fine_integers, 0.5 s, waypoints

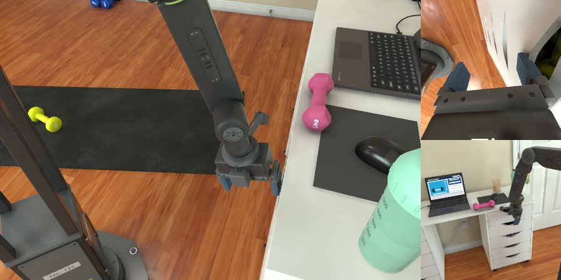R 448 -231 50, 25 -10 -96, 68 -69 25, 93. Camera 192 -555 596, 31 63 -72, 89 -46 -2
44786,-23106,5048,27117,11270,2904,9312

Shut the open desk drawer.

45284,-23550,5059,27203,11177,2945,9380
